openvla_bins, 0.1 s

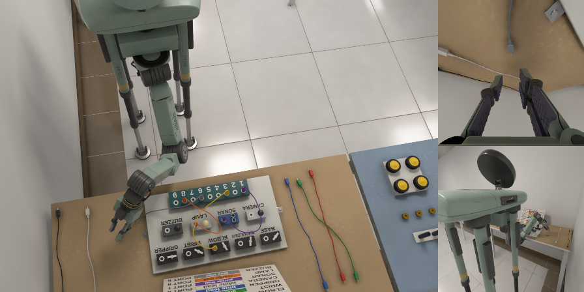R -369 307 1409, -44 75 48, 78 59 -21, 30. Base. Camera 1533, 6 -40 -92

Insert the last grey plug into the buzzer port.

128 130 135 127 126 123 64 128 128 128
